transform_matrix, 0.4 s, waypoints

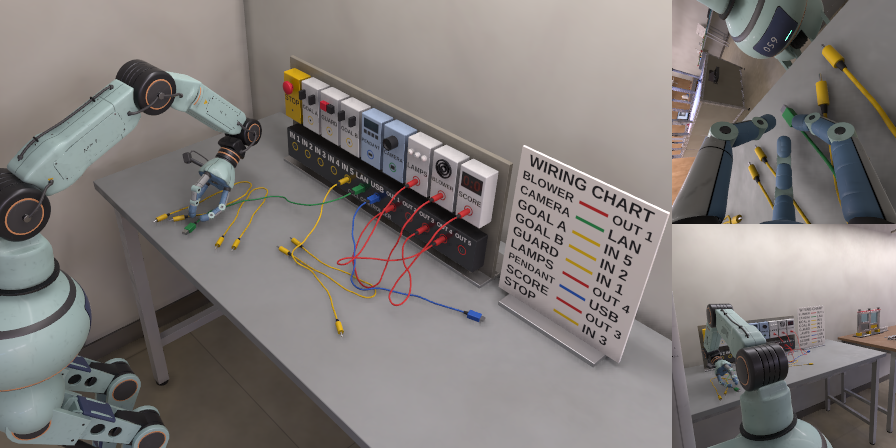R 374 57 38, -77 -37 -52, 46 23 -86, 22, tips 0 -19 147, 16 10 146, -17 10 147. Base. Camera -138 -1333 1044, 45 67 -59, 83 -56 -1
matrix: -0.439 0.462 -0.770 0.374 0.898 0.231 -0.373 0.057 0.005 -0.856 -0.517 0.038; gripper: 0.022; thumb: 0.000 -0.019 0.147; index: 0.016 0.010 0.146; middle: -0.017 0.010 0.147
base: 0.000 0.000 0.000

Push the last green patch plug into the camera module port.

matrix: -0.391 0.470 -0.791 0.354 0.920 0.200 -0.336 0.050 0.001 -0.860 -0.510 0.029; gripper: 0.023; index: 0.016 0.010 0.147
